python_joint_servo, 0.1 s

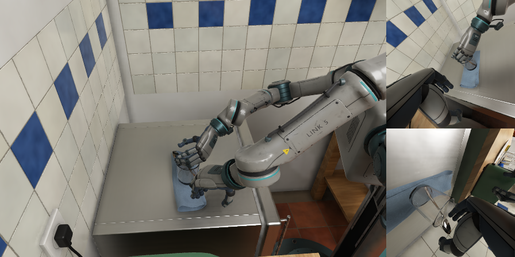R joints 58 21 116 98 -128 -56 -51, 623 109 972, 94 9 -34, -21 92 -33, 50, tips 15 15 122, 20 81 122, 4 80 123, -13 80 120, -28 82 106. L joints 169 4 -24 121 66 -40 -83, 483 293 1025, 0 1 -100, -90 44 0, 50, tips 15 -15 122, 21 -80 123, 4 -80 123, -12 -80 119, -28 -82 106. Torso joints 792. Camera 420 744 1609, 19 -76 -62, -97 -23 -2
right.servo_j([1.019, 0.371, 2.019, 1.713, -2.241, -0.985, -0.889])
right.gripper.move(0.050)
right.move_thumb(0.015, 0.015, 0.122)
right.move_index(0.020, 0.081, 0.122)
right.move_middle(0.004, 0.080, 0.123)
right.move_ring(-0.013, 0.080, 0.120)
right.move_little(-0.028, 0.082, 0.106)
left.servo_j([2.954, 0.063, -0.414, 2.112, 1.157, -0.705, -1.450])
left.gripper.move(0.050)
left.move_thumb(0.015, -0.015, 0.122)
left.move_index(0.021, -0.080, 0.123)
left.move_middle(0.004, -0.080, 0.123)
left.move_ring(-0.012, -0.080, 0.119)
left.move_little(-0.028, -0.082, 0.106)
torso.move(0.792)

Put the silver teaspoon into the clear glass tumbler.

right.servo_j([1.018, 0.371, 2.018, 1.712, -2.243, -0.983, -0.890])
right.gripper.move(0.051)
right.move_index(0.022, 0.082, 0.122)
right.move_little(-0.028, 0.082, 0.107)
left.servo_j([2.953, 0.063, -0.414, 2.111, 1.157, -0.705, -1.449])
left.move_middle(0.004, -0.081, 0.123)
left.move_ring(-0.012, -0.081, 0.119)
left.move_little(-0.027, -0.081, 0.107)
